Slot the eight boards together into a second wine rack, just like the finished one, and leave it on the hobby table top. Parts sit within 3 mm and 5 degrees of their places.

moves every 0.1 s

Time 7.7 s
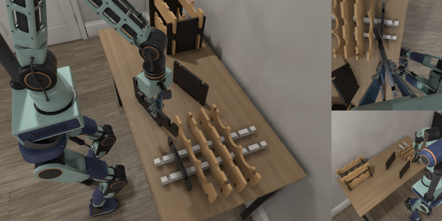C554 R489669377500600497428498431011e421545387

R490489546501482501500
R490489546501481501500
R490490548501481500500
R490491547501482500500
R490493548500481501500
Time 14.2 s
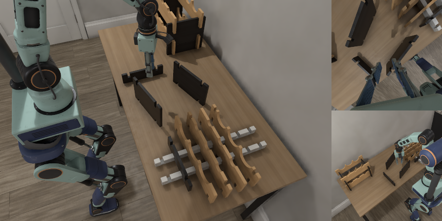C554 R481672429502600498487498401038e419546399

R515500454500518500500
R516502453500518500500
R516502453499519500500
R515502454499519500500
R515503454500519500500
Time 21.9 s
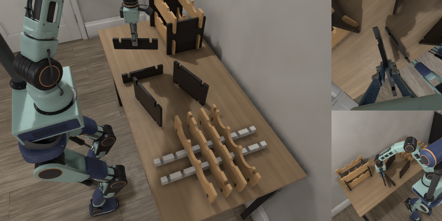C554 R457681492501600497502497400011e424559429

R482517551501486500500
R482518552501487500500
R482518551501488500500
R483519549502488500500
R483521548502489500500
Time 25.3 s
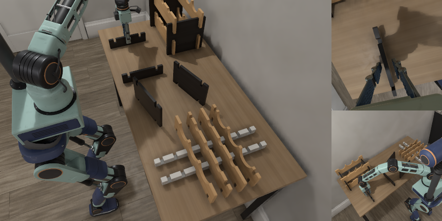C554 R438714540502600498536497407038e422602465

R501490498
R501478497
R500464498
R503456495500501500500
R511456484
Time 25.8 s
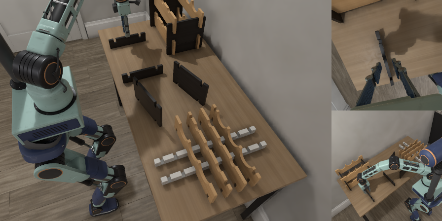C554 R439699539502600498536498407038e421592461

R519461473500502500500
R525468464500504500500
R528476459499507500500
R531481457499509500500
R532484457499511500500
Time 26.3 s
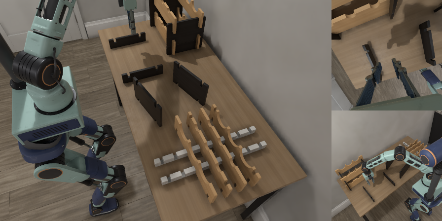C554 R452683521502600499527498404038e425574446

R532487455499513501500
R531490455499513501500
R532491453499513500500
R531491454500513500500
R531493456500513500500
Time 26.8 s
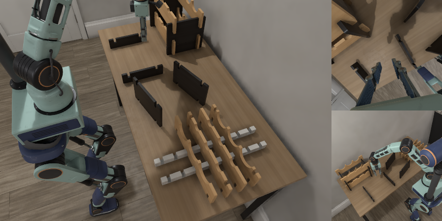C554 R470678496501600498503498400038e429563431

R531494456499513500500
R531494455499514500500
R531494454499514500500
R532495453499513500500
R531496456500513500500
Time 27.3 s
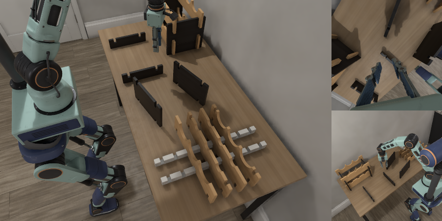C554 R488674472501600498478498402038e433558421

R532497455500514500500
R532498455500513500500
R532498454499513500500
R532497455499513500500
R532498455500514500500
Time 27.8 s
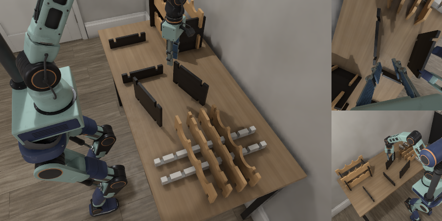C554 R506673448500600498454498411038e438558413

R532499455500513500500
R533499455500513499500
R533499456499513499500
R533500454499514500500
R533501453500514500500
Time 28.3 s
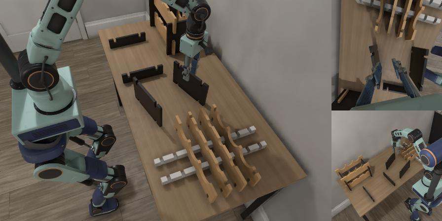C554 R525672423499600498433498426038e448562407

R532501454500513499500
R532500453500513499500
R533501453500513500500
R533503453500513500500
R534506454500513499500
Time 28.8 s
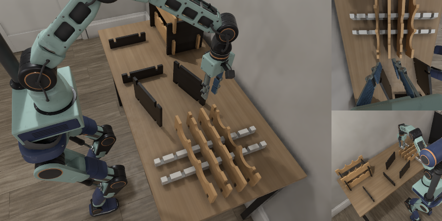C554 R543673398498600498417498444038e461571399

R534507454500513499500
R532509456500512499500
R530513456499510499500
R528517459499507499500
R525521463500505499500
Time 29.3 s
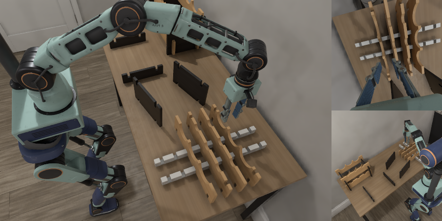C554 R560679374498600498408498462038e475589387

R517524473
R510523483500501499500
R505518493
R503512498
hold
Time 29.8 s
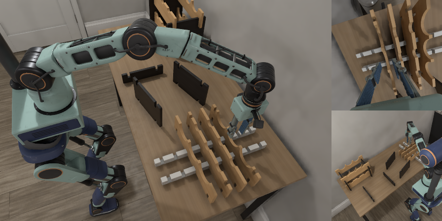C554 R566689366498600499407498464038e480600382

hold
hold
hold
R500510501
R500520502
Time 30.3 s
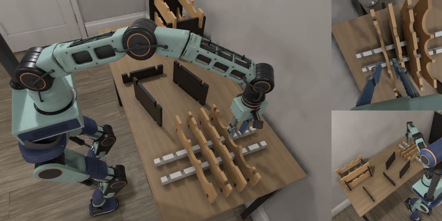C554 R566691366499600499407499464038e481601382

R500532502
R499537501
R499538500
R500531500
R500522500
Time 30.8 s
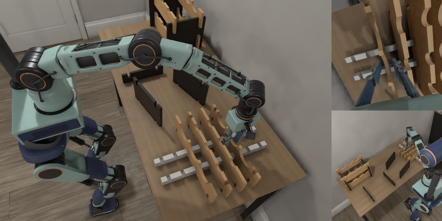C554 R566708367499600499407498464038e483609382

R501514500
R500507499
hold
hold
hold
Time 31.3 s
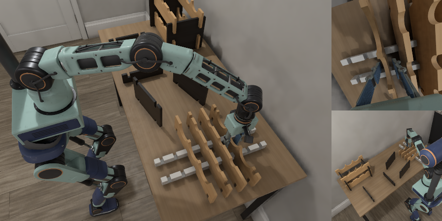C554 R566713367499600499407498464038e484612382

R501500501499500500462
hold
R500500500
hold
hold
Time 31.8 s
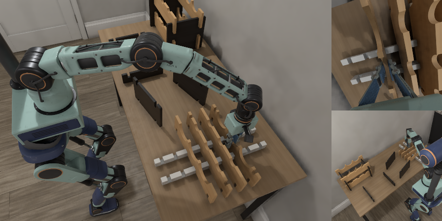C554 R566713367499600498407498464012e484612382

hold
hold
hold
R500499500
R500492500
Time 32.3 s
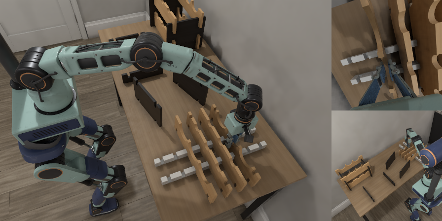C554 R566713367499600498407498464011e484612382

R500483500
R500472500
R500465500
R500454500
R499447501
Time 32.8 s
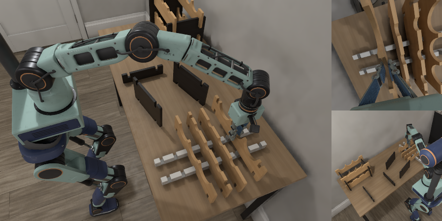C554 R566694367499600498407498464011e481603382

R496445505
R493448510
R488453518
R484457526
R479464534
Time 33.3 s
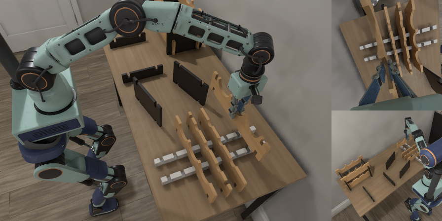C554 R560669376500600498407499464011e474586387

R475473541
R473483544
R471489546
R471495545
R472499546
